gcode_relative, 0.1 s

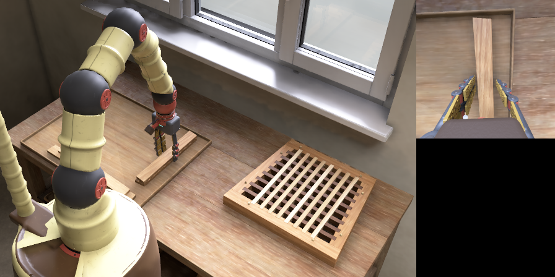R 540 155 42, 0 0 -100, -2 -100 0, 53. Base. Camera -485 -761 1388, 59 43 -68, 58 -81 0

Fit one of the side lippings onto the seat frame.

G91 G1 X0.0 Y0.0 Z0.0 A0.0 B0.0 C0.0 S33.4
